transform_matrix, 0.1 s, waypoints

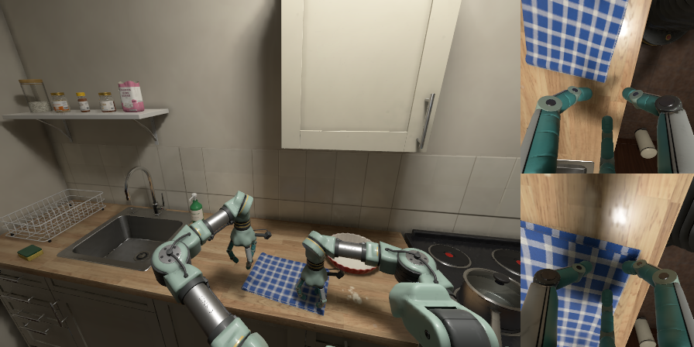R 462 159 29, 0 0 -100, -92 40 0, 49, tips 0 -33 147, 28 16 146, -28 16 146. L 459 416 161, -1 -1 -100, -80 -60 1, 50, tips 0 33 146, 28 -17 147, -28 -16 146. Camera -209 175 786, 90 23 -37, 23 -97 -3
right matrix: -0.397 -0.918 -0.002 0.462 -0.918 0.397 0.001 0.159 0.000 0.003 -1.000 0.029; gripper: 0.049; thumb: 0.000 -0.033 0.147; index: 0.028 0.016 0.146; middle: -0.028 0.016 0.146
left matrix: 0.599 -0.801 -0.005 0.459 -0.801 -0.599 -0.006 0.416 0.001 0.008 -1.000 0.161; gripper: 0.050; thumb: 0.000 0.033 0.146; index: 0.028 -0.017 0.147; middle: -0.028 -0.016 0.146

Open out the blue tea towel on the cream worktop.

right matrix: -0.398 -0.917 -0.001 0.462 -0.917 0.398 0.002 0.158 -0.002 0.002 -1.000 0.018; index: 0.029 0.016 0.146; middle: -0.029 0.016 0.146
left matrix: 0.599 -0.801 -0.005 0.459 -0.801 -0.599 -0.006 0.416 0.002 0.007 -1.000 0.162; thumb: 0.000 0.033 0.147; index: 0.029 -0.017 0.146
